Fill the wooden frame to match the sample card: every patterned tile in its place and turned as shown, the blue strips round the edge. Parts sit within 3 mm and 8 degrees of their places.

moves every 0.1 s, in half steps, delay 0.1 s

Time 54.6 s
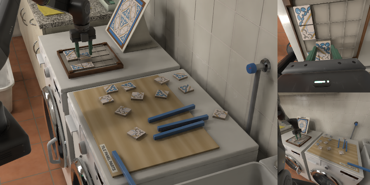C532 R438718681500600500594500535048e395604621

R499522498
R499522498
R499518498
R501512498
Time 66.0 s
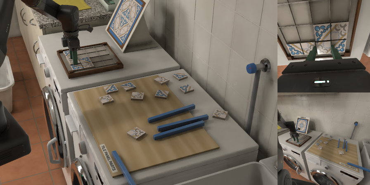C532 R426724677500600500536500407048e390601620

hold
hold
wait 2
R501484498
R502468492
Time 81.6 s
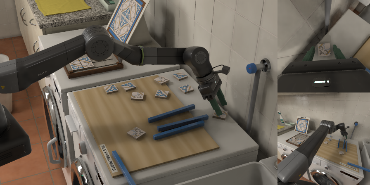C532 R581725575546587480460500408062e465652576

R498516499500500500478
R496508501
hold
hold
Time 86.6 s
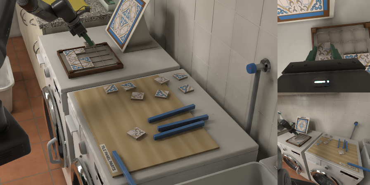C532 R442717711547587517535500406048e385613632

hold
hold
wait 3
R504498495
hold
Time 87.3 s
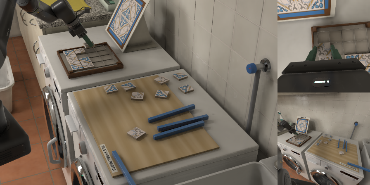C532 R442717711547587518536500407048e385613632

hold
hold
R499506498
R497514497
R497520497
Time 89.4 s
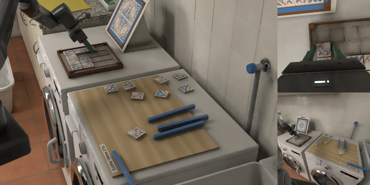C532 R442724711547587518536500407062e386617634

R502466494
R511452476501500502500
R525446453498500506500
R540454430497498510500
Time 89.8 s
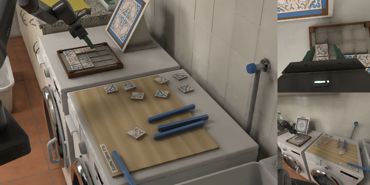C532 R444716708546587518536500407062e386612631

R547472414494496513500
R551484405494494513500
R551490405493494515500
R552494403493496515500
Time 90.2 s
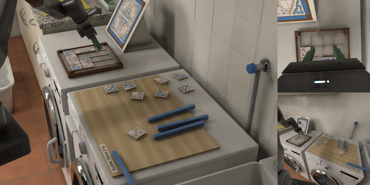C532 R455711689537592516540500408062e392602620

R552498403493496515500
R551498405493496515500
R551498405492496514500
R552500403492496514500
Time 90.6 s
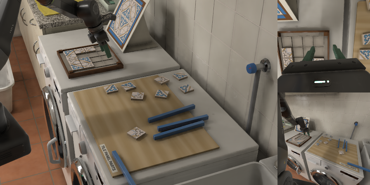C532 R467711668525596513543501410062e401597610

R552500403492496514500
R554500403492496514500
R553502405494496513500
R551508405494496513500
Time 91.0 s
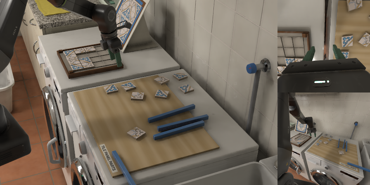C532 R479711647514599508546500411062e411595601

R548514408492496514500
R540520422492496514500
R530524440492496512500
R517524463493496508500
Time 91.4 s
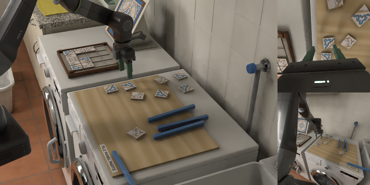C532 R489715629503600503549501413062e421597595

R505520483496498505500
R500510494
hold
hold
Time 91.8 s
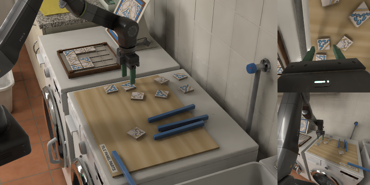C532 R491719625500600501550501413062e426601594

hold
hold
hold
R498500501
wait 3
R498508499
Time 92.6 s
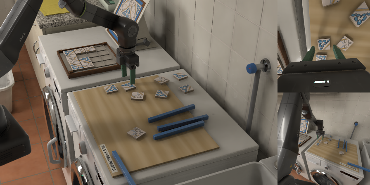C532 R490719625500600500550500413062e426601595

R498520499
R498528499
R499528498
R499522498
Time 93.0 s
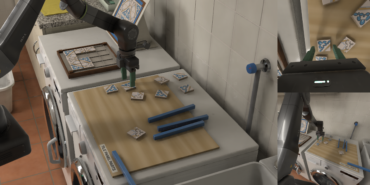C532 R490723626500600500550500413062e427603596

R498516499500500500478
R498508499
R498502499
R499500498
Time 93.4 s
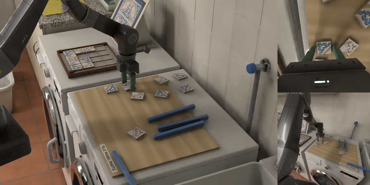C532 R490727625500600500550500413062e429605597

hold
hold
hold
hold
R498484499
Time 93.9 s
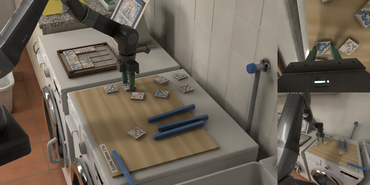C532 R490727625500600500550500413048e429605597

R497468503
R489448522
R481438542500502500500
R471446569500504500500
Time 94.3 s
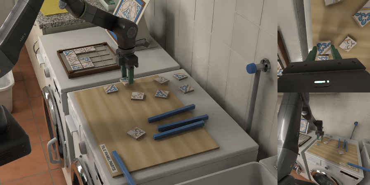C532 R489719629500600500550500413048e426602596

R462464587500504500500
R459476596500504500500
R458484598500504500500
R458492598500504500500
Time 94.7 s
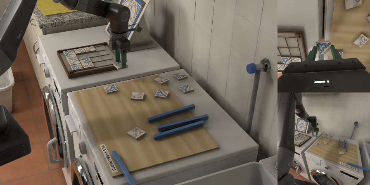C532 R481712648500600500547500412048e418601602

R458496598500504500500
R458498598502506501500
R457500596502506501500
R459498596
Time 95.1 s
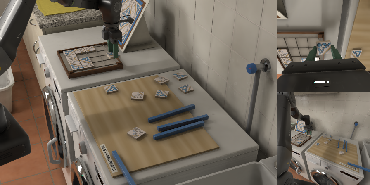C532 R472711670500600500543500410048e413606613

R458498598502504501500
R458500598502506501500
R459504596
R459508594500504500500
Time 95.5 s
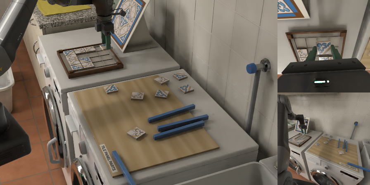C532 R462711693500600500540500408048e408616625

R460512590500506500500
R466516578
R474522559502504499500
R485522535
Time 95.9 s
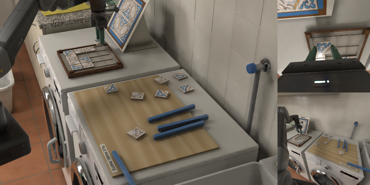C532 R454715712500600499537499407048e404631636

R493518515
R499508502
R499500498
hold
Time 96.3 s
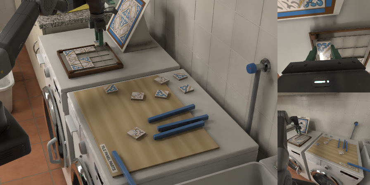C532 R453718715500600500536500407048e403637639

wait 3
R501496496
R502496494
hold
hold
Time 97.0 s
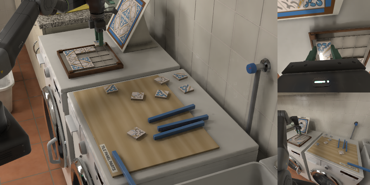C532 R453718715500600500536500407048e403637639

hold
R501506498
R501514498
R499520498
R499522498
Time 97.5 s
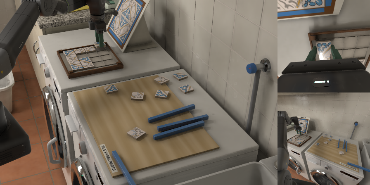C532 R453721715500600500536500407048e404638640

R499520498
R501512498
R499504498
R499500498
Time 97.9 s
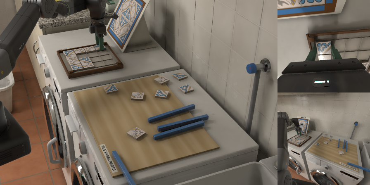C532 R453725715500600500536500407048e404640640

hold
hold
R499500496500500500514
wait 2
R501498498
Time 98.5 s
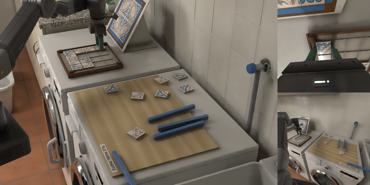C532 R453725715500600500536500407053e404640640

hold
hold
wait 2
R499482498
R502466494
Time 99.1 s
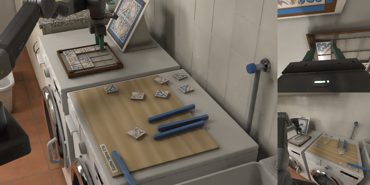C532 R453725715500600500536500407062e404640640

R516452480
R537446461
R557454442
R569470431501498498500
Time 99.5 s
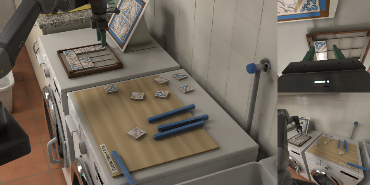C532 R457716711500600500536500407062e406634637

R577482425501496496500
R579486424501496496500
R579492424501498496500
R577496423501498496500
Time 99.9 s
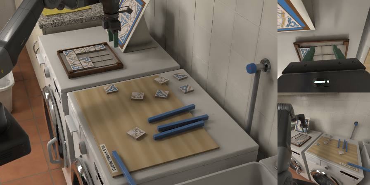C532 R474711696502600501538500408062e414625628

R577496423501496496500
R577498423501496496500
R579498424
R579498424501498498500
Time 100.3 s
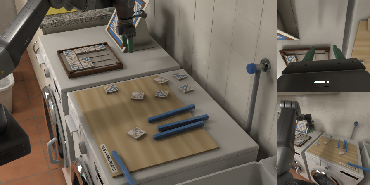C532 R491711679505600502541500409062e422622620

R577498423501496496500
R577498423501496496500
R577498423501496496500
R579500425501498496500
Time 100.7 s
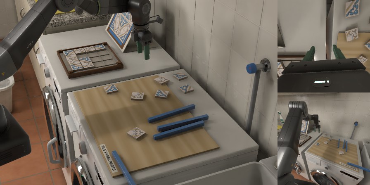C532 R509711662506600503543500410062e432623612

R577498425501498496500
R577498425501496496500
R577500425501496496500
R577504425501498496500
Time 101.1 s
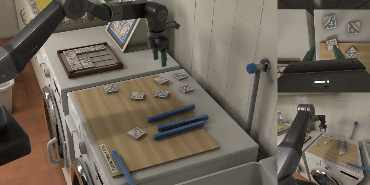C532 R527711646509600505545500411062e442627604

R577508425501498496500
R574514428501496496500
R560522441501496496500
R545526455
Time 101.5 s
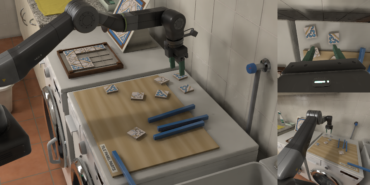C532 R545713630511599506547500412062e452637596

R526524475501498498500
R512520489
R501510496501500498500
hold
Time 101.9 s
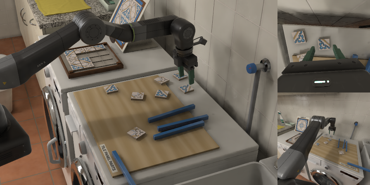C532 R552719623512599507549500413062e457645593

hold
R498498501
R498500501
R499510502
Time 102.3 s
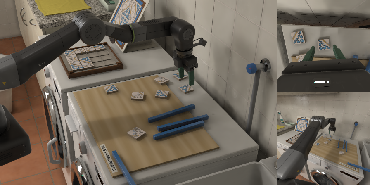C532 R552719623512599507549500413062e457645593

R501522502
R499532502
R498534499
R496528499
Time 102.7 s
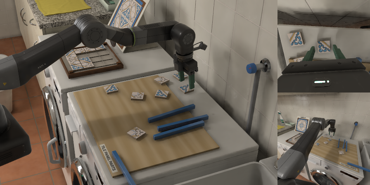C532 R552725623512599507549500413062e458648593

R496520499500500500478
R498508499
R498502499
hold
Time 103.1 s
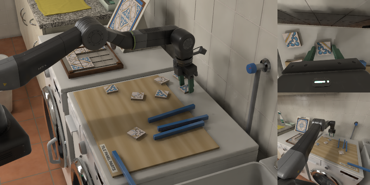C532 R552729623512599507549500413048e458651594

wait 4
R494500500
R493500502
hold
hold
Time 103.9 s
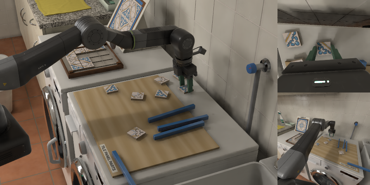C532 R552729623512599507549500413048e458650594

hold
R496486499
R494470500
R482444511501496498500
R466432523500490500500
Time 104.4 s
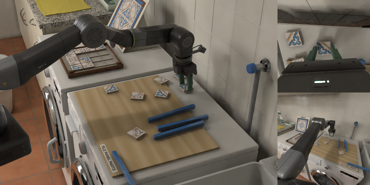C532 R552726624512599507549500413048e457648594

R444436540500482500500
R426454551500476500500
R416468558500472500500
R411480561500468500500
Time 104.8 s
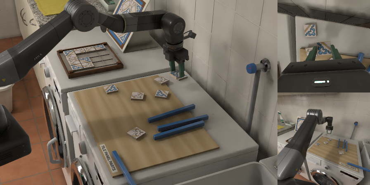C532 R540714632511599508559500420048e449631596

R411488561500466500500
R413492562500466500500
R413496562499468502500
R411498561499468502500
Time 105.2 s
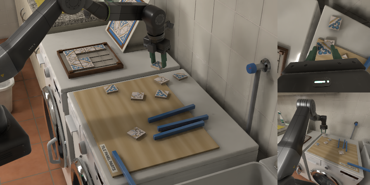C532 R521711645509599511578500437048e438618601

R411498561500466500500
R411496561500466500500
R411498561500468500500
R413498560502468501500
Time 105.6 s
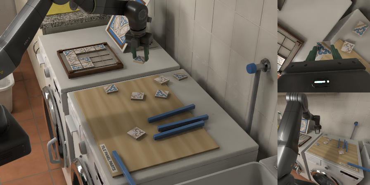C532 R501711659506599512591500459048e427612607

R413498560502468501500
R413498560500466500500
R411498559499466502500
R411498559499468502500
